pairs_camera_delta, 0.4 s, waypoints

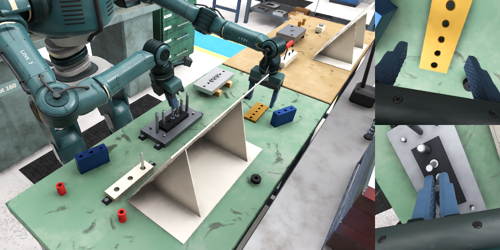R -48 -71 954, 18 63 75, 65 50 -58, 7. L 273 -92 1063, -4 77 63, -82 -39 42, 76. Base. Camera 644, 5 -77 -63

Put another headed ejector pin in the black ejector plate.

R: position x=+0 y=+5 z=+4 rotation rx=-0.1 ry=+0.0 rz=+0.1 grip=-7 | L: position x=+0 y=+0 z=+0
